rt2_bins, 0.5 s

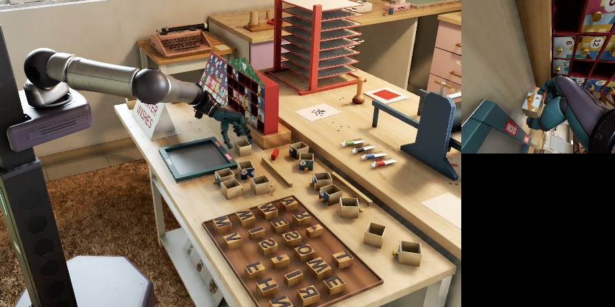R 554 -306 31, -25 -70 -67, 94 -34 0, 38, tips 15 10 125, 15 82 126, 6 44 74, -10 40 66, -21 39 60. Base. Camera -401 -1379 788, 57 67 -49, 75 -66 -3

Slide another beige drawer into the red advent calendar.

0 128 129 127 128 128 128 158 128 130 128 128 126 128 128 128 128 128 128 128 128 128 128 128 128 128
